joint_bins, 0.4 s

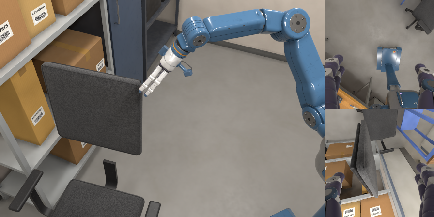R joints 172 41 80 -51 -57 -48, 596 -542 498, 50 -22 -84, 65 74 19, 126, tips 0 -75 145, 12 74 146, -12 74 147. L joints 155 0 44 0 -110 90, 550 225 623, 0 0 -100, 0 -100 0, 126, tips 0 75 145, 12 -74 147, -12 -74 147. Torso joints 844. Camera 894 182 1188, -29 -62 -73, -92 40 3

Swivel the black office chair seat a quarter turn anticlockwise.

129 126 130 128 128 131 255 128 128 128 128 128 128 128 128 128 128 128 128 128 128 128 255 128 128 128 128 128 128 128 128 128 128
